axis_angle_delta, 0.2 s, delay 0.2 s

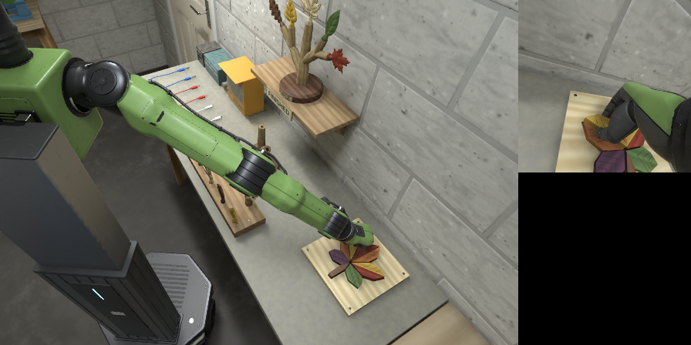R 20 -778 49, 13 0 -99, 14 -99 2, 12, tips 15 29 124, 16 67 126, 6 45 62, -11 44 56. Base. Camera -502 -520 986, 64 4 -77, 7 -100 0

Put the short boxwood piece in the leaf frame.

position: 0.0 0.0 0.0; rotation: 0.86 0.49 -0.15 0.2; gripper: 1.7; thumb: 0.0 -0.4 0.0; index: 0.0 0.3 0.0; ring: 0.0 0.0 0.0
base: 0.0 0.0 0.0
